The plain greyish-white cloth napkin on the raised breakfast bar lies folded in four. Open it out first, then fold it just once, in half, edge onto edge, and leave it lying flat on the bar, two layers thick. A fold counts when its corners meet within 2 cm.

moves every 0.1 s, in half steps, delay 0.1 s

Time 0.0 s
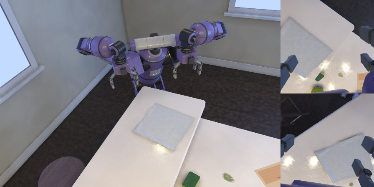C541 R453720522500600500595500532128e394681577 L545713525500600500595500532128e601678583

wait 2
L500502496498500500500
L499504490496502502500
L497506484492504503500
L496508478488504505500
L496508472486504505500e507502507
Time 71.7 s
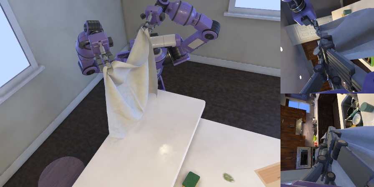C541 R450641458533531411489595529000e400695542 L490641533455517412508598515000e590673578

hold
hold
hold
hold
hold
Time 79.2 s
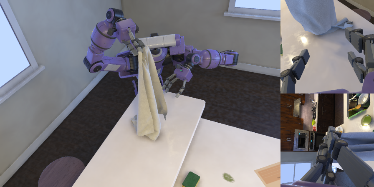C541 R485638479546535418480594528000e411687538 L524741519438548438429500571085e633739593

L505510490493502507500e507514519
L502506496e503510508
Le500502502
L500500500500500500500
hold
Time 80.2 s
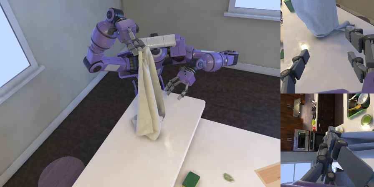C541 R485638481546534418480594528000e411687538 L527743518434542437431500572085e635742599

R516504553 L537494535506500495500
R516504555 L539494535506500495500
R514506555 L539494537506500495500
R514510551 L535494535504502494500
R511516543 L530496528504502494500
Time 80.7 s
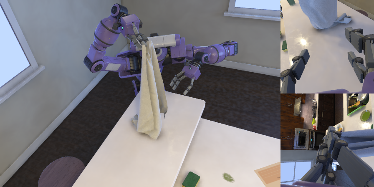C541 R489639496546534418480594528000e412687538 L537741528437548439431500572085e639733616

R504524530 L523498518504500494500
R498532520 L515500511504500496500
R495536512 L509500507504500496500
R493538507 L508500503
R494538505 L508500501502500498500
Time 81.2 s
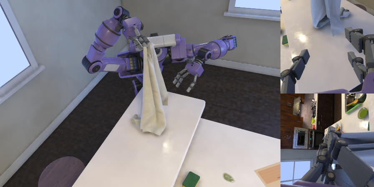C541 R490647503546534418480594528000e408689539 L542741532438552441431500573085e639727626

R494538505 L508500503502500498500
R494538505 L506500502502500496500
R494536505 L506500502
R494532504 L504500500502500498500
R496526504 L504500500
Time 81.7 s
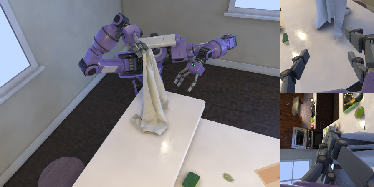C541 R488658504546534418480594528000e400696541 L544741532439555442431500573085e639726627

R496516502 L502500500502500498500
R498510502
L500500500
R500502500
hold
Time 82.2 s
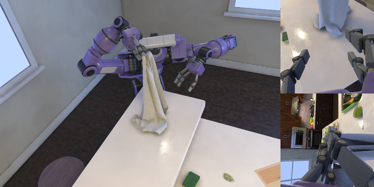C541 R487661504546534418480594528000e398697542 L544741532440556443431500573085e639727626

hold
hold
hold
R493498487 L496500496
R486496475 L493500491498500502500
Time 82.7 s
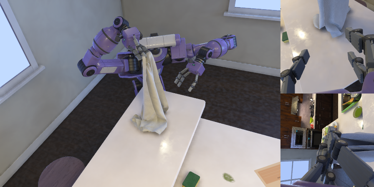C541 R487661504546534418480594528000e398697542 L544741532440556443431500573085e639727626

R481496464 L489500487
R477494460 L487500487498500504500
R474492454e485510511 L487500485498500504500
R472492450 L487500483496500504500
R472492450 L485498483
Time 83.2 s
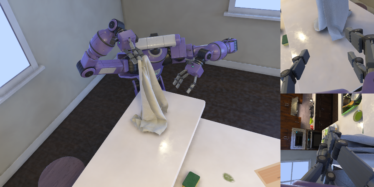C541 R481659493546535419479594528000e395699544 L541741529438553442431500573085e639730621

R472496448 L485500483498500502500
R470502447 L485500483498500504500
R470506451 L485500483498500504500e498506478
R472512454 L487500485e498502480
R472516454 L487500487496500502500e496506480
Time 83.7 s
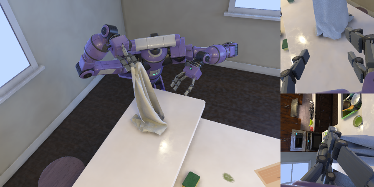C541 R472660478547535419480594528000e392703546 L537741524437550441431500573085e638734612

R472522454 L487500487e496510478
R472524454 L487498487498500502500e496512476
R471526456 L489498487
R473526460 L489500489500500502500
R478518468 L491500491498500502500
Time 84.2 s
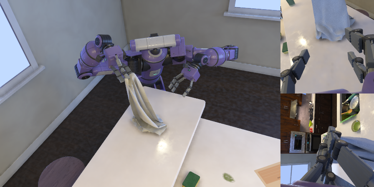C541 R465666467547535419479594528000e389706548 L534740521436548440431500573085e637737607

R484516475 L493502493
R489510481 L496500496
R491506487 L498500496
R496504494 L498500498
hold
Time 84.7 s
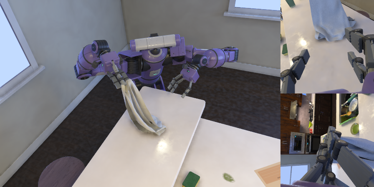C541 R461669461546534418480594528000e387708549 L532741519436547439431500573085e636738604

R500500500
hold
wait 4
L487508485502500498500
L474516468504500496500
L464522451504500496500
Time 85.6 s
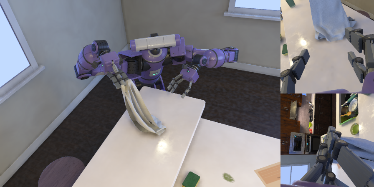C541 R462669462546534418480594528000e387708549 L530742517436548440431500573085e634740597

L458526444506498495500
L456526442507498493500
L456526442507500493500
L456526442507500493500
L454526442507500493500
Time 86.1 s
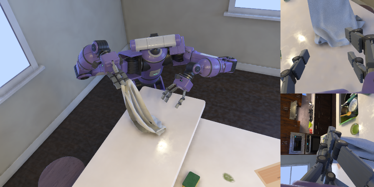C541 R462669461546535418480594528000e387708549 L520748503439555443431500573085e626743579

L456528444504498494500
L458532446504498494500e456504448
L462538455
L467542463502500498500
L478538476
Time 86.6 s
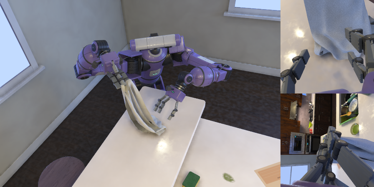C541 R461669461546534418480594528000e387708549 L508756489443561446431500573085e613745563

L487528485
L493524493
L496522498
L498518498
L500514500
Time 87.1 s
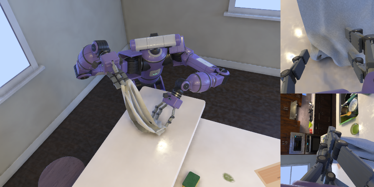C541 R461669461546534418480594528000e387708549 L504765485443562446431500573085e609750560

L500512500
L500508500
L500506500
hold
hold
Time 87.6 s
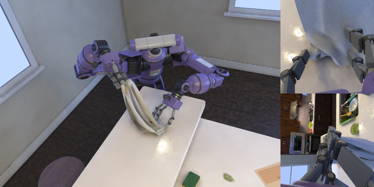C541 R462669461546534418480594528000e387708549 L504767485442561446431499573085e609752560

R502510504 L511506511
R503518508 L522504524
R507526513 L531504535
R509534513 L537504539
R507542511 L541504541
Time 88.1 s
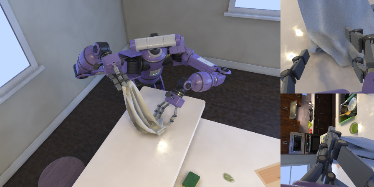C541 R463674463546534418480594528000e385709552 L509767490442561446431499572085e613752564

R507544511 L541504543e540488547
R507544513 L541504543
R507542513 L540504545
R507544511 L540504545
R507544511 L543504544
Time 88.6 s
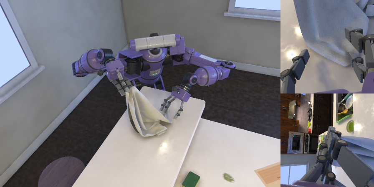C541 R465685467546534418480594528000e380711559 L520767502442561446431499572085e624750577

R507544511 L543504544
R509544511 L541504543
R507542509 L539504541
R505536506 L533504535
R504526504 L524504526
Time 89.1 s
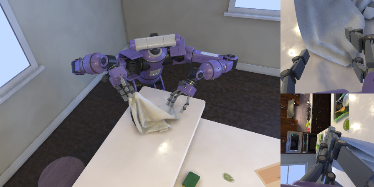C541 R467697469546534418480594528000e377712566 L530767513442561446431499572085e633747593

R504516502 L517504517e510480529
R502508502e498506500 L509504509e505486514
hold
hold
hold
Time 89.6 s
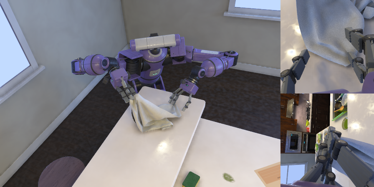C541 R467700470546534418480594528000e376712567 L533767516442561446431499572085e635744599

hold
hold
R505486508 L504490502
R513470517 L507474507
R518458528 L509464511
R521452534 L511464513498500500500
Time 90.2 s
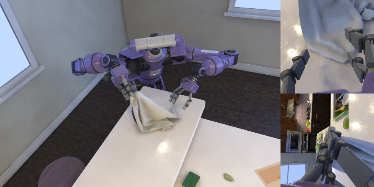C541 R469695473546534418480594528000e378712565 L535762517443562446431500572085e636741601

R523444540 L513464515498500502500
R529440542 L515466519498500502500
R530438547 L516470521498500504500
R530438549 L516474523496500504500
R530438549 L516478523
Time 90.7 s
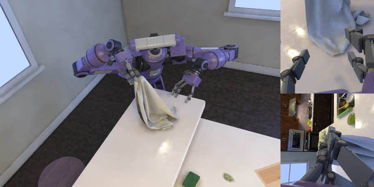C541 R476680484546534418480594528000e382710557 L538754522442559444431500572085e637736608

R532438549e540472455 L516476523498500504500
R532438549 L516476523498500504500
R532438551 L518476524496500504500
R530440549 L518478524496500504500
R530440547 L516478523
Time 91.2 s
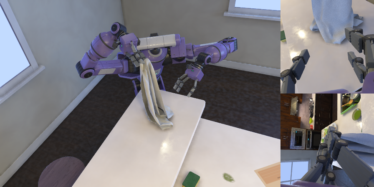C541 R484663498546535418480594528000e394702545 L543748528440556442431500572085e639729621

R529442544 L514480521498502502500
R527444542 L513482517498502504500
R525446538 L513484513
R522452532e540458499 L511486511
R516462519 L507490507
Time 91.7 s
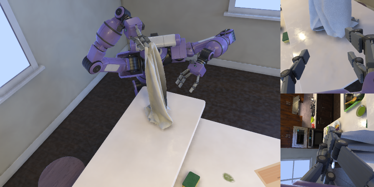C541 R492648509546535419479594528000e409689538 L547742533438553442431500573085e637720634

R507470507 L506492504
R497484488 L502494500
R488494473 L500496498
R479508456 L496498496
R472516446 L493498493
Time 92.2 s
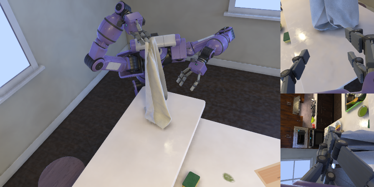C541 R492643507546535418480594528000e413685538 L548741534438553442431500573085e636717637

R467524437 L491500491
R467526437 L493502491
R469530439 L493502491
R469532441 L491500489
R468536443 L491500489
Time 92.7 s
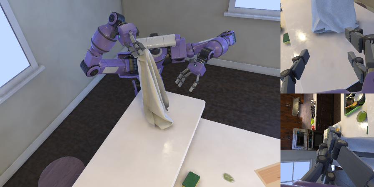C541 R483650491546535418480594528000e404694538 L546741532438553442431500573085e638721632

R468538443 L489500487
R470542445 L489500487
R472544446 L489500487
R472544450 L491498487
R474546452 L491500487
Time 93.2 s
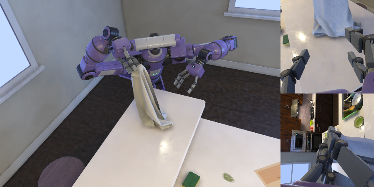C541 R475661475546535418480594528000e395703542 L543741528438553442431500573085e638727623

R476548454 L491500489
R475548456 L491500489
R477546460 L491500489
R481544462 L491500491
R484538469 L493500493
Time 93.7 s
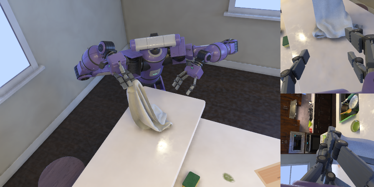C541 R468674463546534418480594528000e388709548 L540741525438553442431500573085e638730616

R486530477 L494500496
R489520485 L496500498
R493514489 L498500498
hold
hold
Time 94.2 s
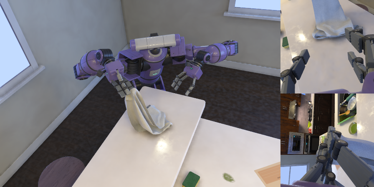C541 R465680458546534418480594528000e385710551 L539741524438553442431500573085e638731613

hold
hold
hold
R507484511 L504500502
R516468525 L507500507
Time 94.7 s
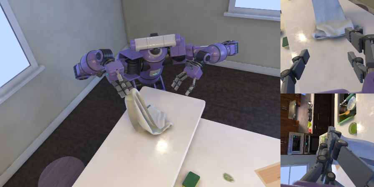C541 R465680458546535418480594528000e385710551 L539741524438553442431500573085e638731613

R523454536e515486485 L511500509
R527446542 L513500511
R528440546 L515500511
R530438549 L515500511
R532438549 L515500511
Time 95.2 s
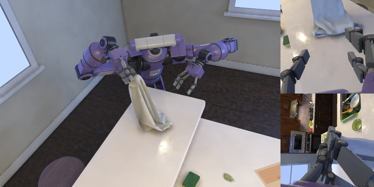C541 R472666469546534418480594528000e390707546 L542741527438553442431500573085e639729619

R532440551 L517500513
R536448553 L517500513
R536454555 L517500513498500502500
R538462557 L517500513
R539468559 L519500516
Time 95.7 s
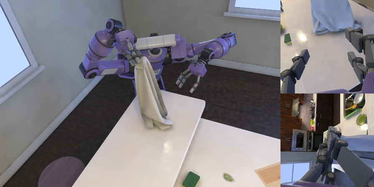C541 R482652483546535418480594528000e401698538 L547741530438552441431500573085e638724629

R541472560e532466497 L519500516
R541476560 L519500516498500502500
R541478562 L517498515
R539480559 L517498513
R534488549 L515500509
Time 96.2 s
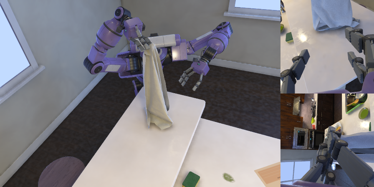C541 R493645500546534418480594528000e411689537 L552741534438551441431500573085e633710643

R525498536 L513502507498500502500
R512510521 L508502505
R501518510
R490526495 L498502500
R485528487 L496502498
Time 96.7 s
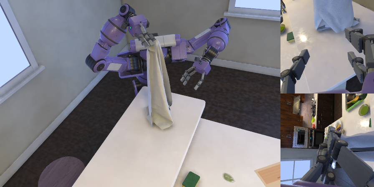C541 R497646507546534418480594528000e415686536 L554741536437550440431500573085e629705649

R481530482 L496504498
R481530482 L496504500
R483526485 L496502500
R485520487 L496502500
R491514491
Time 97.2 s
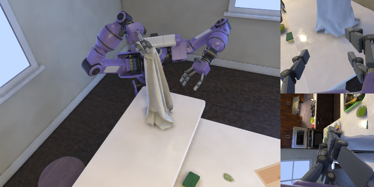C541 R492654503546534418480594528000e407692537 L553741535437550440431500573085e630705648

R495510494
L500500500
hold
hold
hold
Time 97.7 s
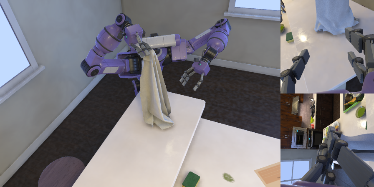C541 R491656502546534418480594528000e405694538 L553742535437550440431500573085e630706647

hold
hold
hold
hold
hold
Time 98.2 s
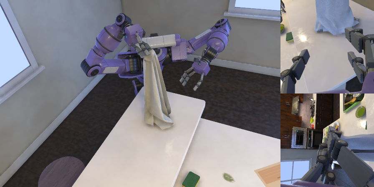C541 R491656502546534418480594528000e405694538 L553742535437550440431500573085e630706647

hold
hold
hold
hold
hold
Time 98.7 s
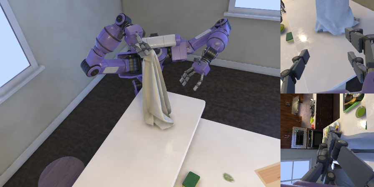C541 R491656502546534418480594528000e405694538 L553742535437550440431500573085e630706647

hold
hold
hold
hold
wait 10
R492510495
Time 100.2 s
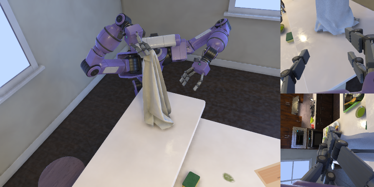C541 R491656502546534418480594528000e405694538 L553742535437550440431500573085e630706647

R485518493
R479524488
R477528486
R477532486
R477532486
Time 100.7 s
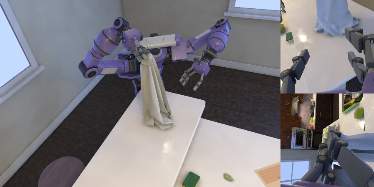C541 R487662499546534418480594528000e397700542 L553742535437550440431500573085e630706647

R479528488
R481522490
R487516493
R492510495
hold
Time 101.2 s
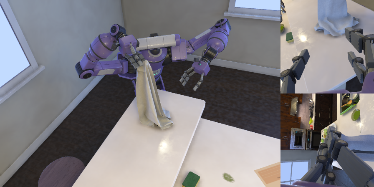C541 R482668496546534418480594528000e391704546 L553742535437550440431500573085e630706647

R500502500
hold
hold
hold
hold
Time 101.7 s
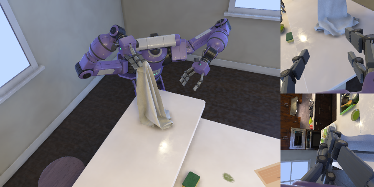C541 R482668496546534418480594528000e391704547 L553742535437550440431500573085e630706647

L489510483502500498500
L483518463e553612414
L484522445504500498500e554644384
R502502496 L481522434504498496500e530618376
L470528427504498494500
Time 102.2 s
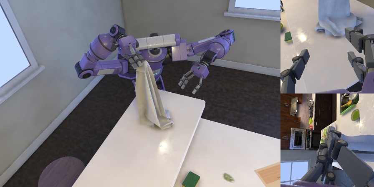C541 R482668496546534418480594528000e391704547 L550745529437552442432500573085e638725632

L464530425504500494500
L466532423504500494500
L470534423504498494500
L472532426502498494500
L472530429502500494500
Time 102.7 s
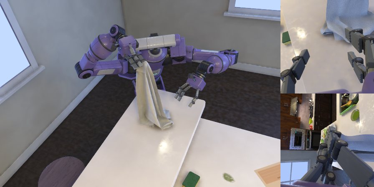C541 R482668496546535418480594528000e391704547 L540754506441558444431499573085e633745594

L475526442502500496500
L482520452502498496500
L491514467
L494510479500500498500
L497504490
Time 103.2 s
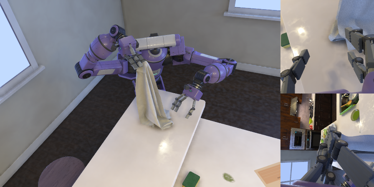C541 R481668496546535418480594528000e391704547 L535759493443561445431500572085e628748583

hold
hold
hold
hold
L484508495
L469514489
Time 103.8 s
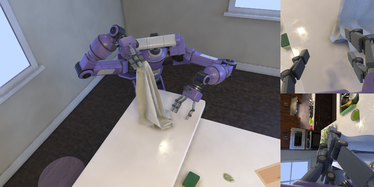C541 R481668496546534418480594528000e391704547 L535760492443561446431500573085e627749581

L461516487
L465516485
L471516488
L479514492
L488514495
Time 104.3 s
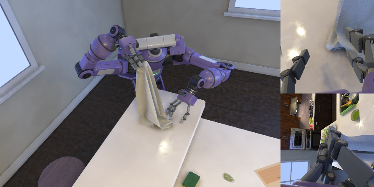C541 R481668496546535418480594528000e391704547 L526764488443561446431500573085e622752575

L494512498
R500502498 L500508500
R500504496 L502504500
R498508494 L506504498
R497512490 L512504499
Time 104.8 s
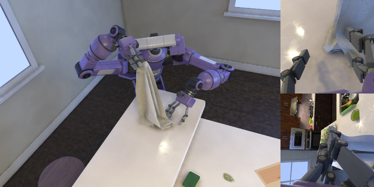C541 R481669496546535418480594528000e390704547 L524766488443561445431500573085e621753574

R495518484 L522504498e509492513
R496522478 L528504496
R494524473 L533504495
R494526473 L535504495
R494526473 L532504497
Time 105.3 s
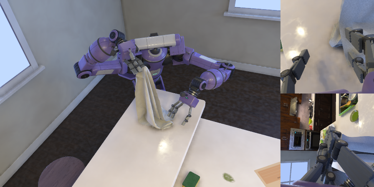C541 R480674491546534418480594528000e387706550 L530767487443561446431500572085e624752577

R494522477 L530504498
R495512486 L520504500
hold
R500500500
hold
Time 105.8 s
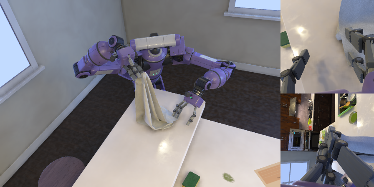C541 R479678486546534418480594528000e385708553 L535767487442561446431500573085e626752580

hold
hold
R506500496 L510504501
R511500493 L520504502
R515500489 L530504502
R517500489 L534504503500500498500
